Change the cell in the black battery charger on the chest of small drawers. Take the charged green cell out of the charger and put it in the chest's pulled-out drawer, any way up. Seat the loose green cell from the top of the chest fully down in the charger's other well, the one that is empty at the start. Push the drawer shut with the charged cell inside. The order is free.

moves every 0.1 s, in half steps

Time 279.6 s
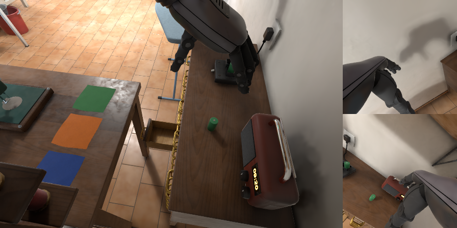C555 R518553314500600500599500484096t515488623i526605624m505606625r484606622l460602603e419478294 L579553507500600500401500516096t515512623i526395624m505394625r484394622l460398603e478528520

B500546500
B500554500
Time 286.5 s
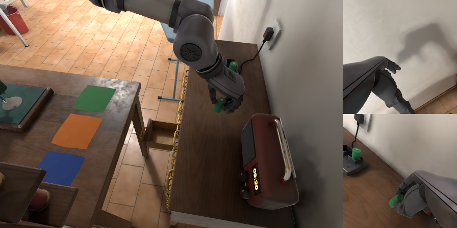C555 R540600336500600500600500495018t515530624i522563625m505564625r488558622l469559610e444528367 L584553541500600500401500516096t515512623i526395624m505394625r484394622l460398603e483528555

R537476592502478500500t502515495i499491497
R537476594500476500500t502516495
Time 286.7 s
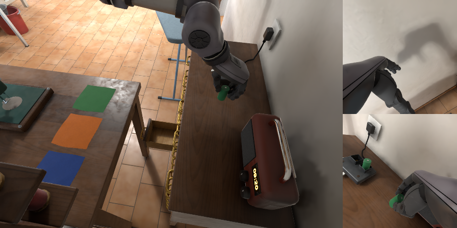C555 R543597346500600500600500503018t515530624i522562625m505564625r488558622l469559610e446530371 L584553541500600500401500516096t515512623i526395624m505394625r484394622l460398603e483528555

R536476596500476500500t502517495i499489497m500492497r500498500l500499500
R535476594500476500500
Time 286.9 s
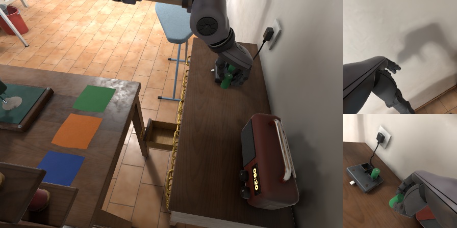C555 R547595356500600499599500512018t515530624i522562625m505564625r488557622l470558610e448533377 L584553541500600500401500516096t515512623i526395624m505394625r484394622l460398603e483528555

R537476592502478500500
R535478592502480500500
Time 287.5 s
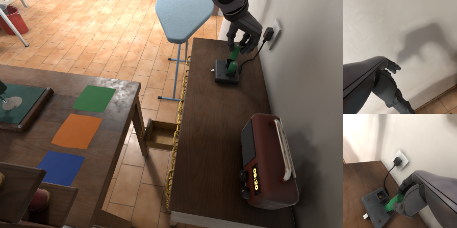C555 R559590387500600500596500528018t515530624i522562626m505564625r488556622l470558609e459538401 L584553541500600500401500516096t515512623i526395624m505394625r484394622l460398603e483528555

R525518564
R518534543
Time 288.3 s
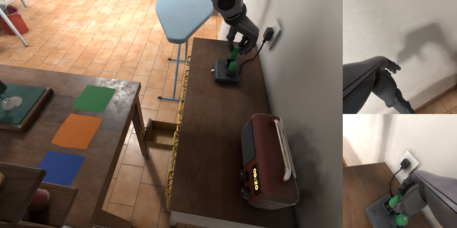C555 R562598395500600500596500528018t516530624i522562625m505564626r488556622l470558609e464537410 L584553541500600500401500516096t515512623i526395624m505394625r484394622l460398603e483528555

R498502500t501512497
hold
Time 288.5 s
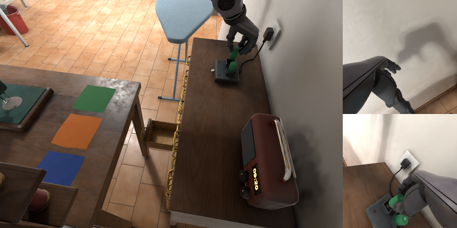C555 R562598395500600500596500528018t516529624i522562625m505564626r488556622l470558609e464537410 L584553541500600500401500516096t515512623i526395624m505394625r484394622l460398603e483528555

R500500500
hold
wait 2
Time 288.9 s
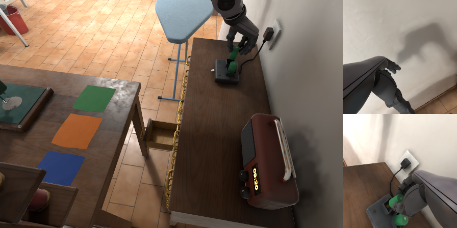C555 R562598395500600500596500528018t516529624i522562625m505563626r488556622l470558609e464537410 L584553541500600500401500516096t515512623i526395624m505394625r484394622l460398603e483528555

R500508500
R498516498
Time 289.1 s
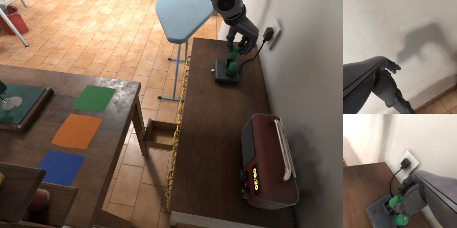C555 R562599395500600500596500528018t516529624i522562625m505563626r488556622l470558609e464537410 L584553541500600500401500516096t515512623i526395624m505394625r484394622l460398603e483528555

R498516498
R498512500
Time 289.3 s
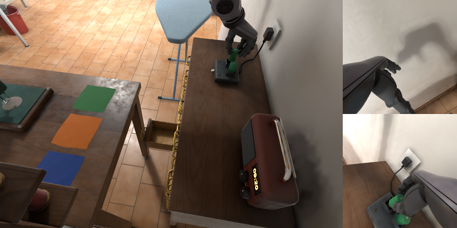C555 R562601394500600500596500528018t516529624i522562625m505563626r488556622l470558609e464537409 L584553541500600500401500516096t515512623i526395624m505394625r484394622l460398603e483528555

hold
hold
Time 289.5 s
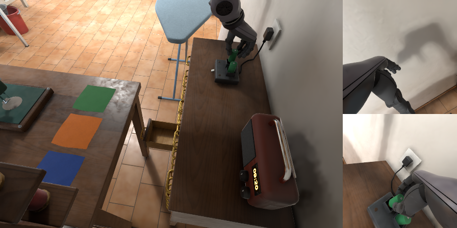C555 R562601394500600500596500528018t516529624i522562625m505563626r488556622l470558609e464537409 L584553541500600500401500516096t515512623i526395624m505394625r484394622l460398603e483528555

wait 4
R500502500
R500504500
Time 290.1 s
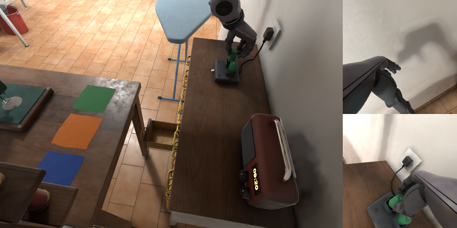C555 R562601394500600500596500528018t516529624i522562625m505563626r488556622l470558609e464537410 L584553541500600500401500516096t515512623i526395624m505394625r484394622l460398603e483528555

R500504500
R500504500
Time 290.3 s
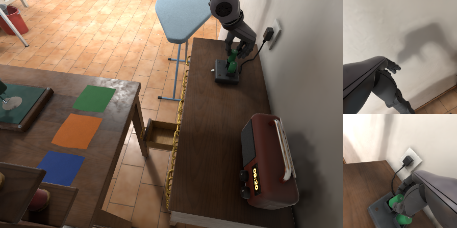C555 R562602394500600500596500528018t516529624i522562625m505563626r488556622l470558609e464537409 L584553541500600500401500516096t515512623i526395624m505394625r484394622l460398603e483528555

R500504500t500512497i500493499
R500504500
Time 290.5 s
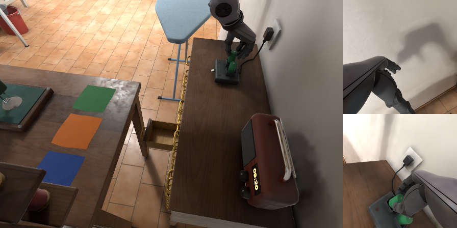C555 R562602394500600500596500528018t515530624i522562625m505564626r488556622l470558609e464537409 L584553541500600500401500516096t515512623i526395624m505394625r484394622l460398603e483528555

R500506500
R498510500
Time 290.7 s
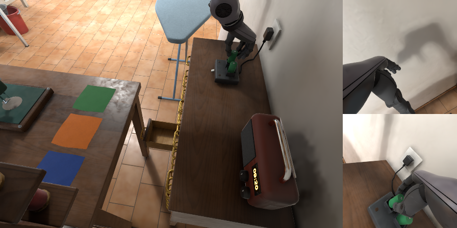C555 R562603394500600500596500528018t515530624i522562626m505564626r488556622l470558609e464537409 L584553541500600500401500516096t515512623i526395624m505394625r484394622l460398603e483528555

R498512500t501513496i499492497m500493497
R498498500t501515496i499491497m500492497
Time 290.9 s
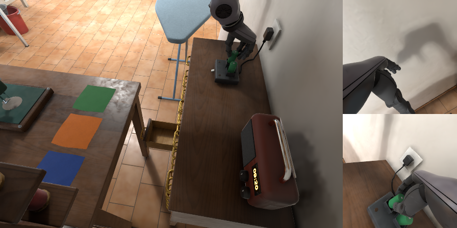C555 R562603394500600500596500528018t515530624i522562626m505564626r488556622l470558609e465537409 L584553541500600500401500516096t515512623i526395624m505394625r484394622l460398603e483528555

hold
hold
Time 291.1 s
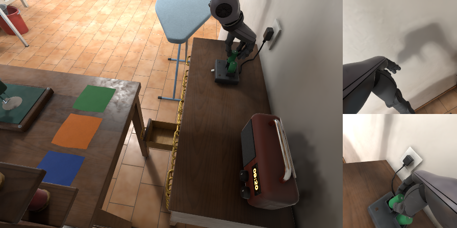C555 R562603394500600500596500528018t514530624i522562626m505564626r488556622l470558609e464537409 L584553541500600500401500516096t515512623i526395624m505394625r484394622l460398603e483528555

hold
hold
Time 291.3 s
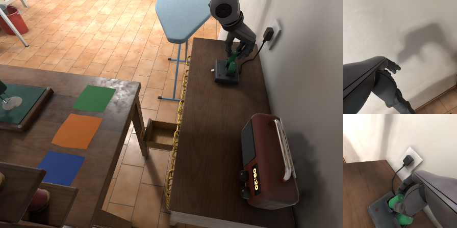C555 R562603394500600500596500528018t514530624i522562626m505564626r488556622l470558609e464537409 L584553541500600500401500516096t515512623i526395624m505394625r484394622l460398603e483528555

hold
R498494500
R498488500
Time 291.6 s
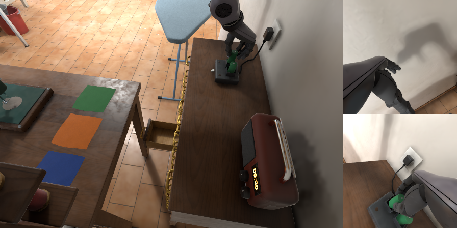C555 R562602394500600500596500528018t514530624i522562626m505564626r488556622l470558609e464537409 L584553541500600500401500516096t515512623i526395624m505394625r484394622l460398603e483528555

hold
hold
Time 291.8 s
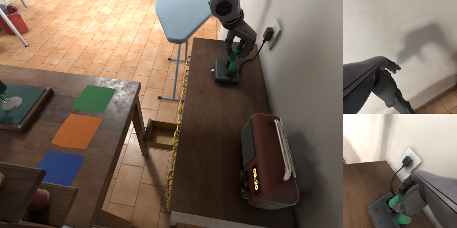C555 R561601394500600500596500528018t514530624i522562626m505564626r488556622l470558609e464537409 L584553541500600500401500516096t515512623i526395624m505394625r484394622l460398603e483528555

R500500500
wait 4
R502500500t503515496
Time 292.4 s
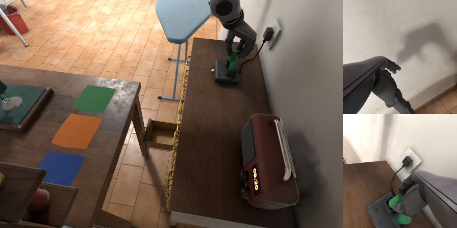C555 R561601394500600500596500528018t514530624i522562626m505564626r488556622l470558609e464537409 L584553541500600500401500516096t515512623i526395624m505394625r484394622l460398603e483528555

R504500501
R504500501
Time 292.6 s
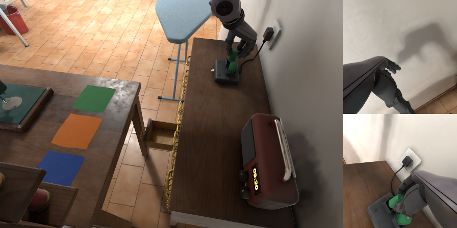C555 R562601394500600500596500528018t516530624i522562626m505563626r488556622l470558609e464537409 L584553541500600500401500516096t515512623i526395624m505394625r484394622l460398603e483528555

R502502500
hold
